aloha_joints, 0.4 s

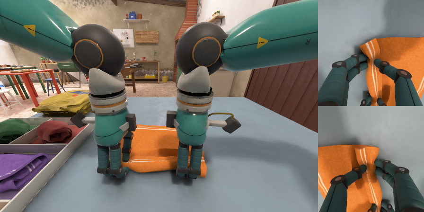R joints 81 41 -81 108 -104 80 92, 389 -61 20, 2 0 -100, -99 13 -2, 17, tips 0 -18 145, 12 15 147, -12 16 147. L joints 94 45 -99 110 -97 64 78, 391 85 18, 3 -1 -100, 99 -14 3, 12, tips 0 15 143, 12 -15 145, -12 -14 145. Torso joints 482. Base. Head 0 24. Camera 200 0 251, 91 0 -41, 0 -100 0
[1.642, 0.787, -1.723, 1.922, -1.699, 1.111, 1.362, 0.10, 0.000, 0.015, 0.143, 0.012, -0.015, 0.145, -0.012, -0.014, 0.145, 1.409, 0.709, -1.409, 1.877, -1.815, 1.393, 1.612, 0.13, 0.000, -0.018, 0.145, 0.012, 0.015, 0.147, -0.012, 0.016, 0.147, 0.482, 0.000, 0.000, 0.000, 0.000, 0.422]

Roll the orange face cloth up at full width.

[1.641, 0.783, -1.722, 1.908, -1.692, 1.112, 1.347, 0.03, 0.000, 0.011, 0.142, 0.012, -0.011, 0.145, -0.012, -0.010, 0.145, 1.409, 0.710, -1.407, 1.860, -1.807, 1.390, 1.592, 0.00, 0.000, -0.009, 0.143, 0.012, 0.009, 0.145, -0.012, 0.009, 0.145, 0.481, 0.000, 0.000, 0.000, 0.000, 0.421]
